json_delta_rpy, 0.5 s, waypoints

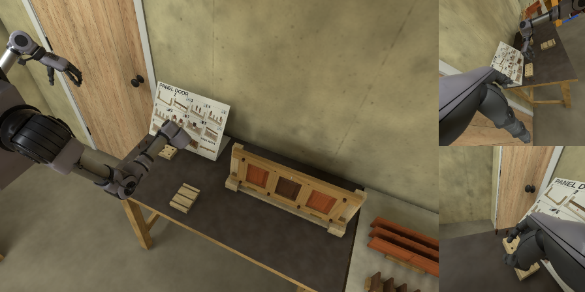R 489 -159 112, -24 38 -89, 68 72 13, 13, tips 15 27 124, 22 66 125, 5 44 74, -11 40 66, -27 38 59. L 440 260 374, 0 1 -100, -50 87 1, 96, tips 15 12 123, 26 -105 124, 5 -106 125, -16 -106 122, -40 -102 103. Base. Camera -194 -817 1141, 60 29 -74, 45 -89 2

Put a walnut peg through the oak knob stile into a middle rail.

{"right": {"position": {"x": 8.7, "y": 63.5, "z": -13.9}, "rotation": {"roll": -5.1, "pitch": -23.2, "yaw": 26.3}, "thumb": {"thumb_x": -0.3, "thumb_y": 0.4, "thumb_z": 0.0}, "index": {"index_x": 0.2, "index_y": -0.7, "index_z": 0.2}, "middle": {"middle_x": 0.0, "middle_y": 0.0, "middle_z": 0.1}, "ring": {"ring_x": -0.3, "ring_y": -0.2, "ring_z": -0.7}, "little": {"little_x": -0.3, "little_y": -0.1, "little_z": 0.1}}, "left": {"position": {"x": 0.0, "y": -0.2, "z": 0.0}, "rotation": {"roll": -0.1, "pitch": 0.0, "yaw": 0.0}}, "base": {"forward": 0.1, "left": 0.0, "turn_left": 0.0}}
